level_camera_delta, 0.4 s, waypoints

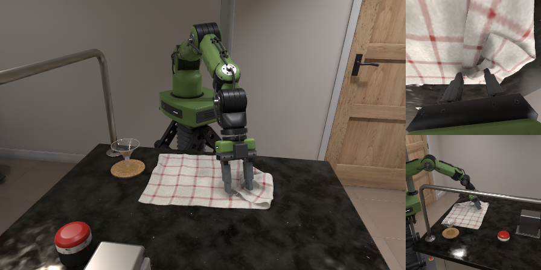R 99 418 578, 10 91 -39, 97 0 25, 47. Camera 1340, 1 42 91, 100 -1 0

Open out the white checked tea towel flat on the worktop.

R501500500499500500476
